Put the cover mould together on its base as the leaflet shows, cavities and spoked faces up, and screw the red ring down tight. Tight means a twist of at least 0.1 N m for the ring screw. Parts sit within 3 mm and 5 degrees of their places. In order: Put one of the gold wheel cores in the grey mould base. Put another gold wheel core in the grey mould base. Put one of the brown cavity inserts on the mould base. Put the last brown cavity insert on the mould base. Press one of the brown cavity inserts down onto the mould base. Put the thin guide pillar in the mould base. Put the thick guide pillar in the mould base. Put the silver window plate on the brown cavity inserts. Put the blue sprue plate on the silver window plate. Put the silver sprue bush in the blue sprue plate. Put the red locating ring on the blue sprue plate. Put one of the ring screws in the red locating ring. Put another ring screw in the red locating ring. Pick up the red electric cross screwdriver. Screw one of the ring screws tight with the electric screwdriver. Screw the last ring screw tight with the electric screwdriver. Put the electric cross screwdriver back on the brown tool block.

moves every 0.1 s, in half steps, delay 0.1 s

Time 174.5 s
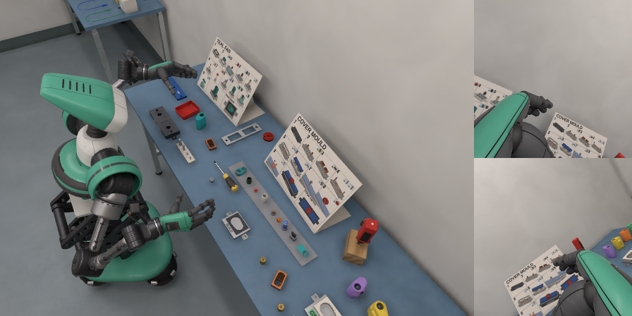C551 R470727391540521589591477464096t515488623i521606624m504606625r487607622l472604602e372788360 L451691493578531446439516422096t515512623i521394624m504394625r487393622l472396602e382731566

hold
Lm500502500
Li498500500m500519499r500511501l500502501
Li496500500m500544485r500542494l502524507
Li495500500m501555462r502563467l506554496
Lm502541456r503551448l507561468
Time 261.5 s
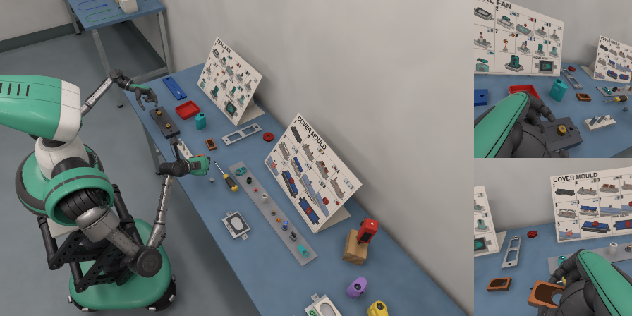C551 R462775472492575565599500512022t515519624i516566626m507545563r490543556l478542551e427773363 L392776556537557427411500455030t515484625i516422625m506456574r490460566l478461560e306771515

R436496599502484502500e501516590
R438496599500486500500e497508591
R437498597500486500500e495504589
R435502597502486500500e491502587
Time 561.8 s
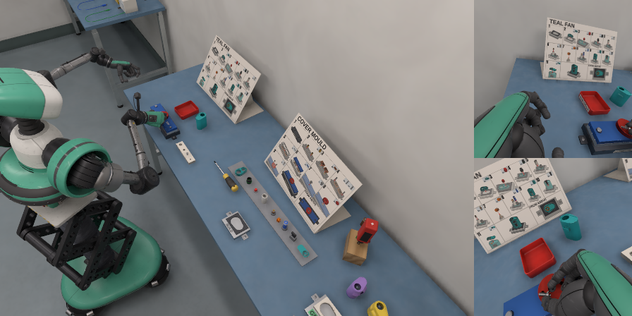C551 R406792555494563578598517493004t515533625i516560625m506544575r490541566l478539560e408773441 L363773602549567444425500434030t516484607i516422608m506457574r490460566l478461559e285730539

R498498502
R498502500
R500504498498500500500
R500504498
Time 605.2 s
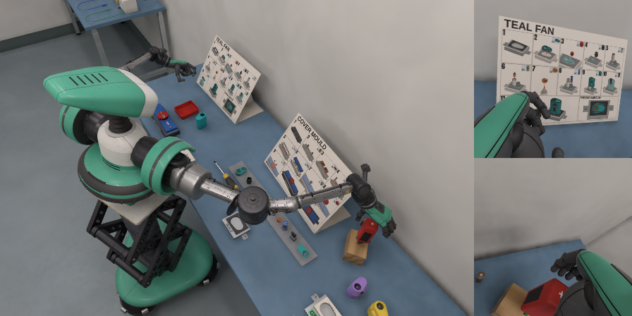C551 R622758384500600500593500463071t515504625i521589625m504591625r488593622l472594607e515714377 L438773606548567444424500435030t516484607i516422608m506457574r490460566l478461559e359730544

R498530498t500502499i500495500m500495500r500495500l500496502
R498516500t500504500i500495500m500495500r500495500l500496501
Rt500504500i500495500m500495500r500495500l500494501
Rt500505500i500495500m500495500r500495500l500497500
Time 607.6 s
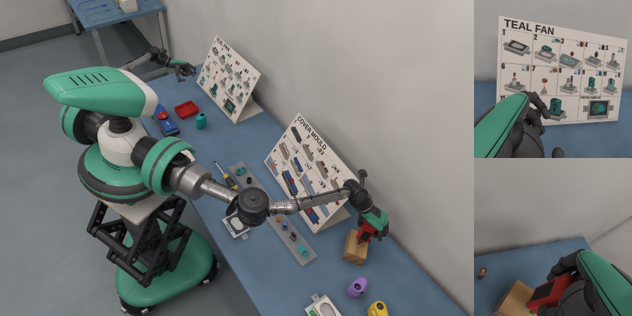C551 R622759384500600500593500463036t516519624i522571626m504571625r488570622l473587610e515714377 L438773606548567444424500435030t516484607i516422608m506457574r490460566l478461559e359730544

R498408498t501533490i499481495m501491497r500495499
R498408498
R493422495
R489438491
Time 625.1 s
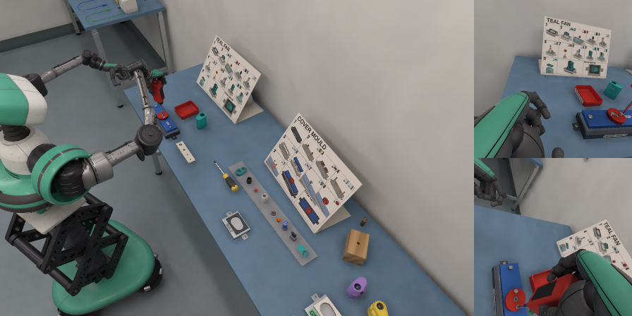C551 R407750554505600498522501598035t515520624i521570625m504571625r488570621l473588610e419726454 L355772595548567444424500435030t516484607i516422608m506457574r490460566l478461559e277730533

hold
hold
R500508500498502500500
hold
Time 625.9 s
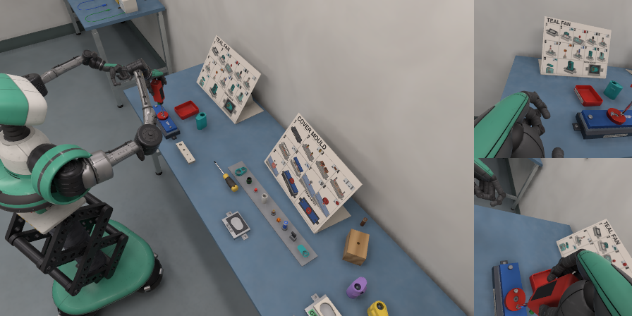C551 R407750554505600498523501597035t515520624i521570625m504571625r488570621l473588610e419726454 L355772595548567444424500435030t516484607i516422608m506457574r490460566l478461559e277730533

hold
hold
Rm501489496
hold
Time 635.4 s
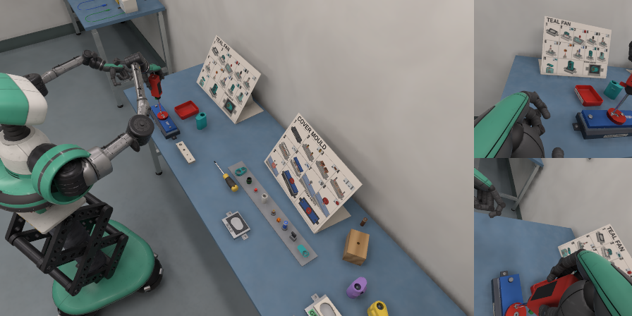C551 R403749563505600496523503597035t514520624i521569625m504571625r488569622l473588610e411722461 L355773595548567444424500435030t516484607i516422608m506457574r490460566l478461559e277730533

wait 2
R498498500
R500504500
R500508498
R500510498
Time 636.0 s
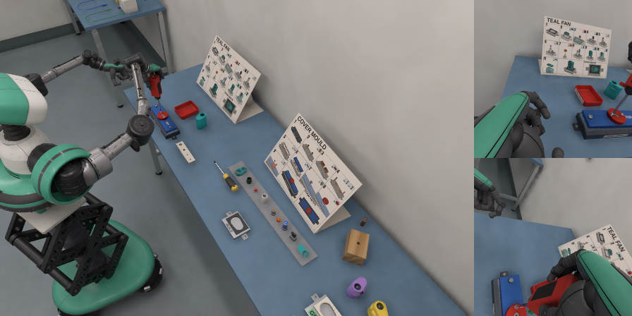C551 R402749564505600497523502597035t514520624i521569625m504571625r488569622l473588610e411722461 L355773595548567444424500435030t516484607i516422608m506457574r490460566l478461559e277730533

R500512498500500500500t500531491i499484496m500491498r501492497
R502510500
hold
R504510500
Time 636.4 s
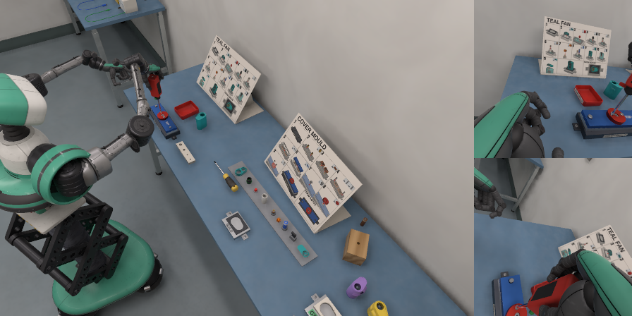C551 R402749563505600497523502597035t514520624i521569625m504571625r488569621l473588610e411722461 L355772595548567444424500435030t516484607i516422608m506457574r490460566l478461559e277730533

hold
hold
hold
hold
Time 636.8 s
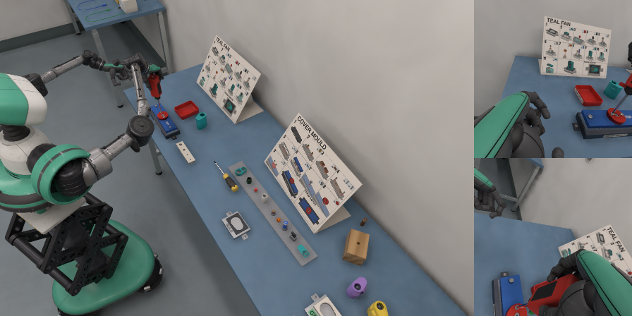C551 R402749563505600497523502597035t514520624i521569625m504570625r488569621l473588610e411722461 L355773595548567444424500435030t516484607i516422608m506457574r490460566l478461559e277730533

R504512500
hold
R502510500
hold
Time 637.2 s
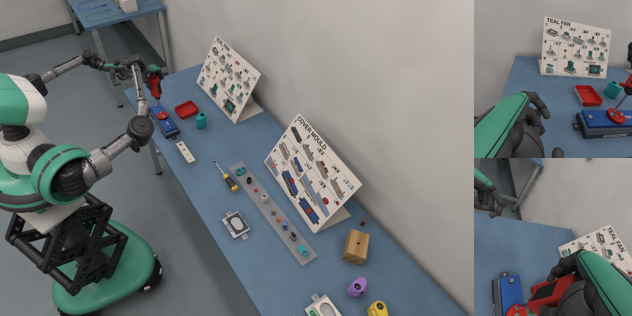C551 R402749563505600497523502597035t514520624i521569625m504570625r488569621l473588610e411722461 L355772595548567444424500435030t516484607i516422608m506457574r490460566l478461559e277730533

hold
hold
R504510498
hold
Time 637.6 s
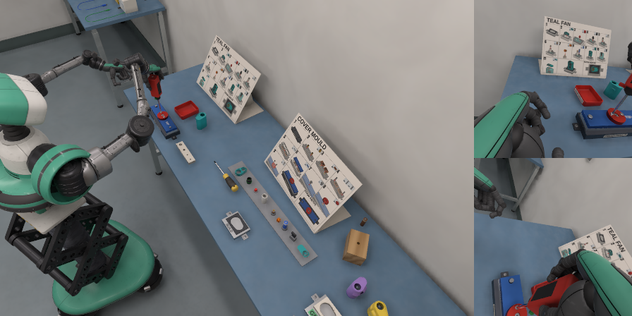C551 R402750563505600497523502597035t514520624i521569625m504570625r488569621l473588610e411722461 L355772595548567444424500435030t516484607i516422608m506457574r490460566l478461559e277730533

hold
hold
hold
R502510500500502500500
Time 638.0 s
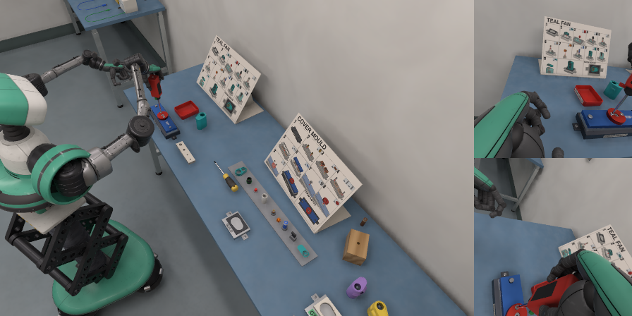C551 R402750563505600497523502597035t514520624i521569625m504570625r488569621l473588610e411722461 L355772595548567444424500435030t516484607i516422608m506457574r490460566l478461559e277730533

Rt501532490r500493498
R504510500
hold
R504510500
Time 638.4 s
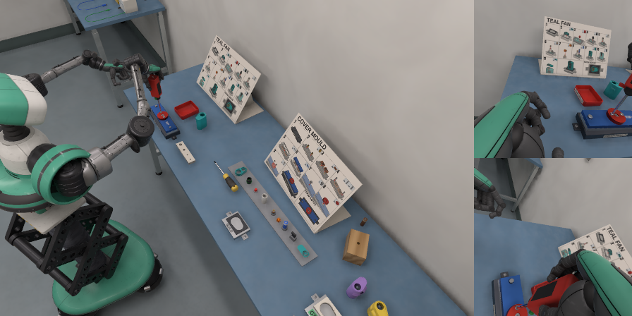C551 R402750563504600498523501597035t515520624i521569625m503571625r487569621l473588610e411723461 L355772595548567444424500435030t516484607i516422608m506457574r490460566l478461559e277730533

hold
hold
hold
hold
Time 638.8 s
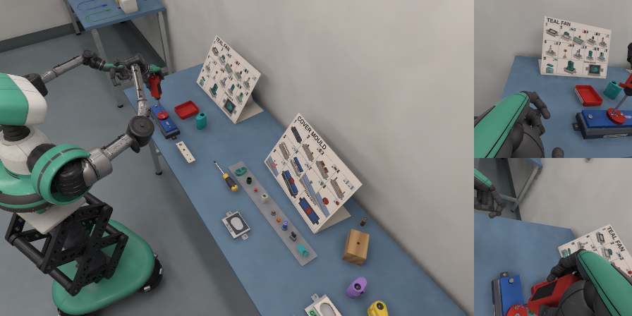C551 R402750563504600498523501597035t515520624i521569625m503571625r487569621l473588610e411723461 L355772595548567444424500435030t516484607i516422608m506457574r490460566l478461559e277730533

hold
R502512498
hold
R504510500
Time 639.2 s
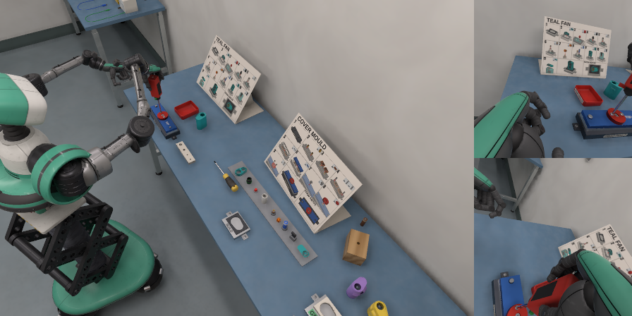C551 R402750563504600498523501597035t515520624i521569625m503571625r487569621l473588610e411723461 L355772595548567444424500435030t516484607i516422608m506457574r490460566l478461559e277730533

hold
R504510500
hold
R504510498498502500500
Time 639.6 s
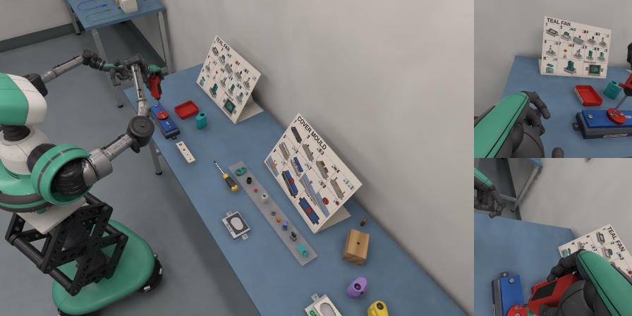C551 R402750563504600498523501597035t515520624i521569625m503571625r487569621l473588610e411723461 L355772595548567444424500435030t516484607i516422608m506457574r490460566l478461559e277730533

hold
hold
hold
R502510500
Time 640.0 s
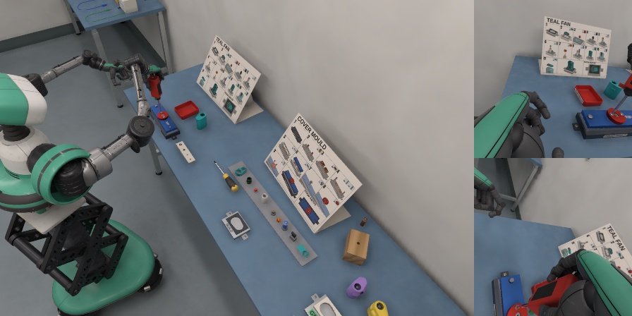C551 R402750563504600497524502597035t515520624i521569625m503571625r487569621l473588610e411723461 L355772595548567444424500435030t516484607i516422608m506457574r490460566l478461559e277730533

hold
hold
hold
R504510500
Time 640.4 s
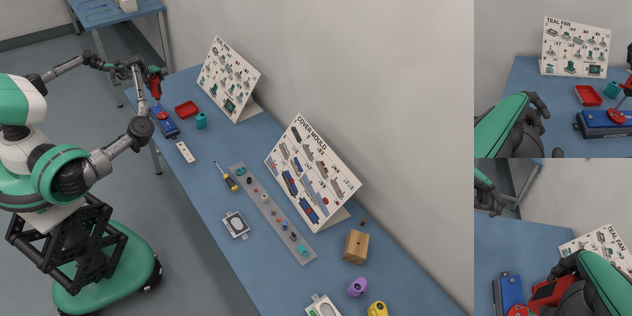C551 R402750563504600497524502597035t514520624i521569625m503571625r487569621l473588610e411723461 L355772595548567444424500435030t516484607i516422608m506457574r490460566l478461559e277730533

hold
hold
hold
Rt503531491r501492497
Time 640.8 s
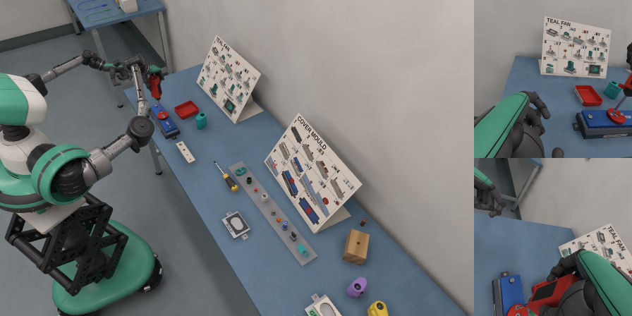C551 R402750563504600497523502597035t512520624i521568625m504571625r487570621l473588610e411723461 L355772595548567444424500435030t516484607i516422608m506457574r490460566l478461559e277730533

hold
Rt510533491i499488497r501491497
R506510499t514534490i499490497m500492497r500491497
Rt519535491i499492498m500493498r500491497
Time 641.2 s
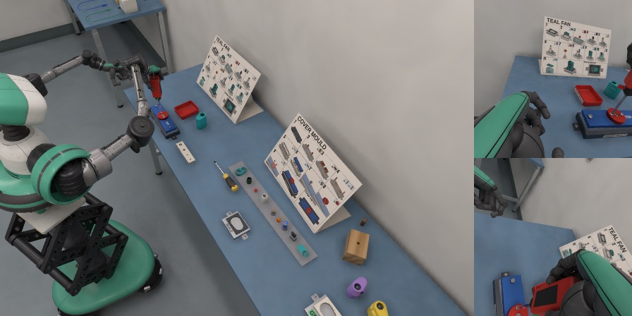C551 R402751563505600498522501598034t502518623i521565625m504570625r489574621l473588610e411723461 L355772595548567444424500435030t516484607i516422608m506457574r490460566l478461559e277730533

R506512499t521535490
Rt522536490r499491498
R506510499t523536490r499492498
Rt524536489
hold
Rt525536489i498491497
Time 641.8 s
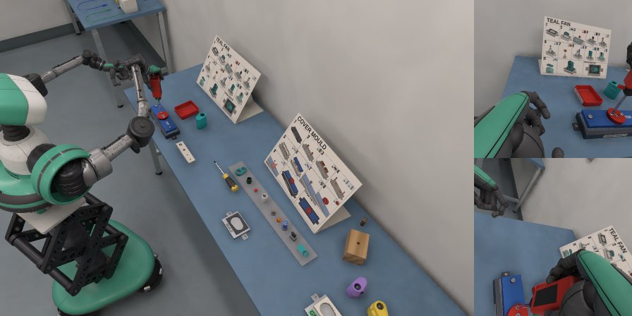C551 R402751563504600498521501598035t505518623i522565625m505571625r489574621l473588610e411723461 L355772595548567444424500435030t516484607i516422608m506457574r490460566l478461559e277730533

hold
hold
R504512500
hold
hold
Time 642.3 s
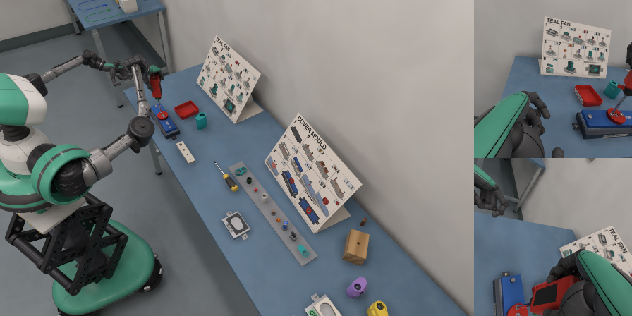C551 R402751563505600498521501598035t506519624i521567625m505571625r489574621l473588610e411723461 L355772595548567444424500435030t516484607i516422608m506457574r490460566l478461559e277730533

R504510500
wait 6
Rt524536488i498489497m499492498r498492498
hold
R504512500500510500500
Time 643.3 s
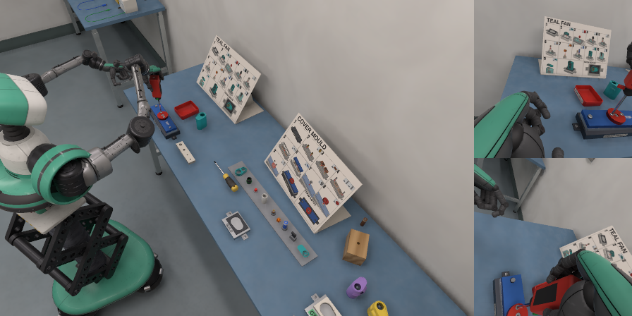C551 R402751563505600497521502598035t507519624i521567625m504571625r488574621l473588610e411723461 L355772595548567444424500435030t516484607i516422608m506457574r490460566l478461559e277730533

hold
R506510499
hold
hold
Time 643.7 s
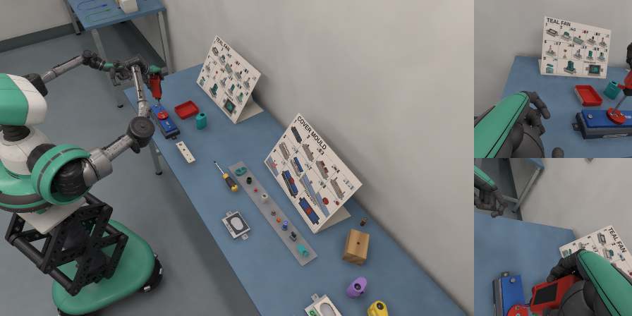C551 R402751563504600498522501598035t508519624i521567625m504571625r487574621l473588610e411723461 L355772595548567444424500435030t516484607i516422608m506457574r490460566l478461559e277730533

hold
R504510498498494500500
R504510496498480500500
R504508496500472500500
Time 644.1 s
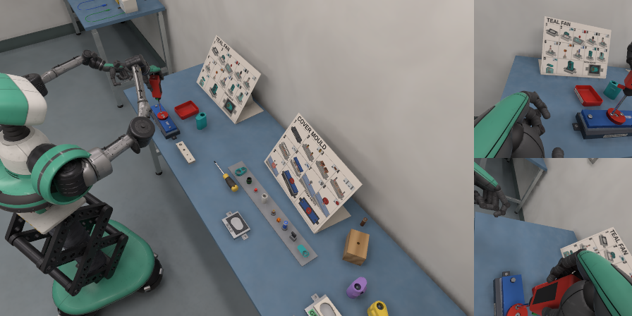C551 R402751563505600498516502599035t510520624i521568625m504572625r487573620l472588610e412723461 L355772595548567444424500435030t516484607i516422608m506457574r490460566l478461559e277730533

R502508496500470500500
R499508494500468500500t517533489i498485496
R499506494500468500500
R501506494500468500500t513531489i499482495r501495499
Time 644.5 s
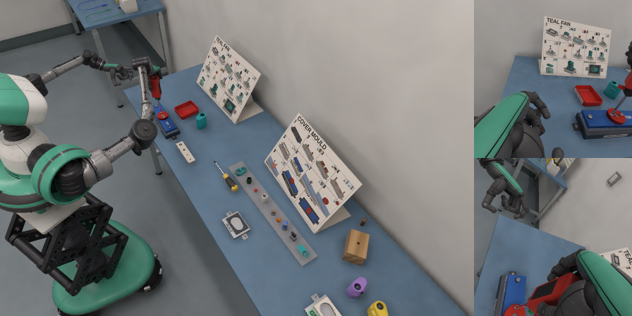C551 R402751562505600500489501599034t520522624i520572626m503571625r486569620l472588610e414725459 L355773595548567444424500435030t516484607i516422608m506457574r490460566l478461559e277730533

R502506496500470500500
R502506496500482500500
R502506498498494500500t504528491i499479495r500497500
R502504498
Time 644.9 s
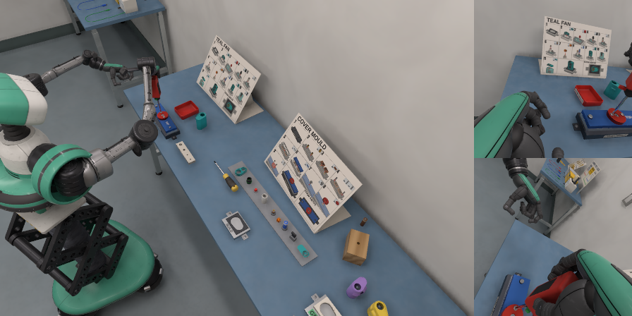C551 R402751562505600501474500597033t526524624i520573626m503570625r487566619l472588610e414725459 L355773595548567444424500435030t516484607i516422608m506457574r490460566l478461559e277730533

Rt500527491i499479494
Rt500527491m501492497r501497499
R502506498500498500500t499528491i500479494
R502504496500492500500t498528491
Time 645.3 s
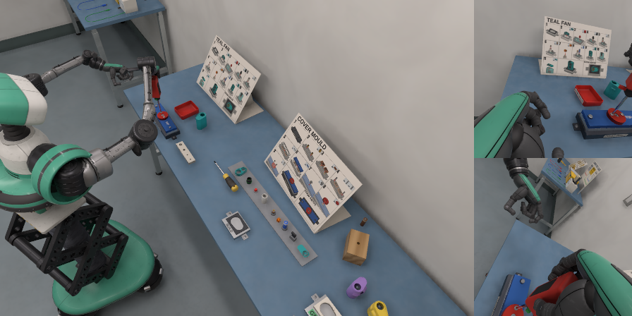C551 R402751562505600501473500596033t525523624i520572626m503570625r488565619l472588610e413725459 L355773595548567444424500435030t516484607i516422608m506457574r490460566l478461559e277730533

R502504496500490500500
Rt495528491
hold
R502504500498500500500t493528491
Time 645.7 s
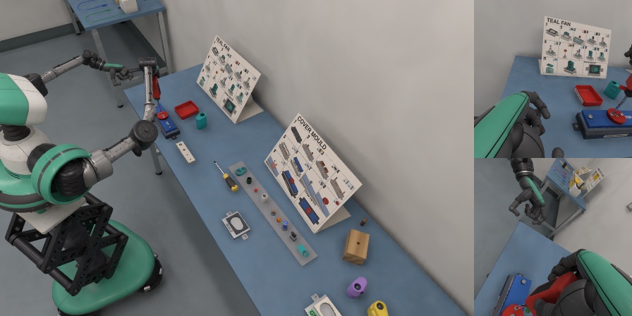C551 R402751561505600502469500595033t525523624i520572626m503570625r488565619l472588610e414725459 L355772595548567444424500435030t516484607i516422608m506457574r490460566l478461559e277730533

hold
Rt492528491
R502502498
R504488498t492528491
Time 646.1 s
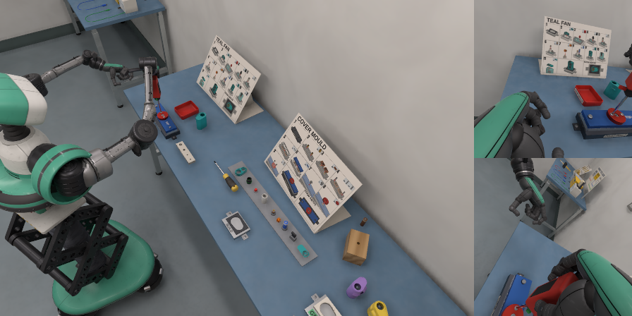C551 R402751561504600501469500595033t522523624i520572626m503570625r488566620l472588610e413725459 L355773595548567444424500435030t516484607i516422608m506457574r490460566l478461559e277730533

R507470493500502498500
R521456474500508500500t493529491i500481495
R539456448500516500500
R557468424500522500500e566506437
